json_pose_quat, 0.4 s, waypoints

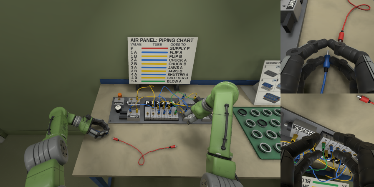R 513 -256 160, 26 15 -95, -50 86 0, 21, tips 18 -19 146, 18 18 146, -18 19 146, -18 -18 146. L 508 198 28, -6 -87 -50, -100 8 0, 0, tips 18 7 146, 18 -6 146, -18 -12 147, -18 12 146. Base. Head 0 46. Camera 114 0 743, 70 0 -72, 0 -100 0
{"right": {"position": [0.513, -0.256, 0.160], "rotation": [0.149, -0.257, 0.954, 0.040], "gripper": 0.021, "thumb": [0.018, -0.019, 0.146], "index": [0.018, 0.018, 0.146], "middle": [-0.018, 0.019, 0.146], "ring": [-0.018, -0.018, 0.146]}, "left": {"position": [0.508, 0.198, 0.028], "rotation": [0.367, 0.588, -0.635, 0.342], "gripper": 0.000, "thumb": [0.018, 0.007, 0.146], "index": [0.018, -0.006, 0.146], "middle": [-0.018, -0.012, 0.147], "ring": [-0.018, 0.012, 0.146]}, "base": [0.000, 0.000, 0.000], "head": [0.000, 0.798]}

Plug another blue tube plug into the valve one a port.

{"right": {"middle": [-0.018, 0.018, 0.146], "ring": [-0.018, -0.019, 0.146]}, "left": {"position": [0.507, 0.202, 0.028], "rotation": [0.424, 0.555, -0.602, 0.388], "thumb": [0.018, 0.004, 0.145], "index": [0.018, -0.002, 0.144], "middle": [-0.018, -0.005, 0.144], "ring": [-0.018, 0.006, 0.144]}}
